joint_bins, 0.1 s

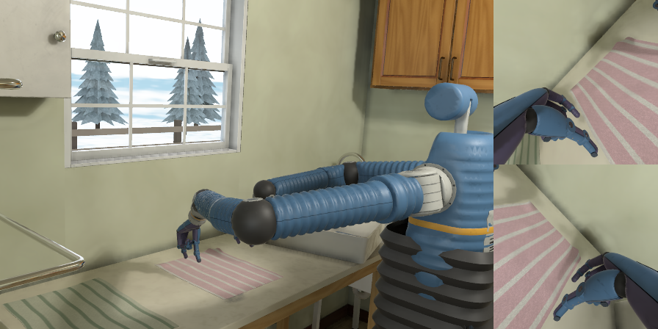R joints 82 6 -92 88 51 -83 86, 706 217 90, -11 0 -99, 99 -1 -11, 35, tips 16 6 144, 15 77 142, 6 34 79, -9 31 71. L joints 77 71 -86 103 65 -57 38, 710 493 92, -11 0 -99, -99 1 11, 36, tips 15 -5 144, 15 -77 142, 6 -35 80, -9 -32 71. Torso joints 452. Camera -521 1585 703, 66 -73 -16, -73 -68 5

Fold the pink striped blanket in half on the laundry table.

125 127 125 127 120 130 132 77 128 128 128 128 128 128 128 128 128 128 128 128 123 128 127 128 120 136 132 78 128 128 128 128 128 128 128 128 128 128 128 128 128
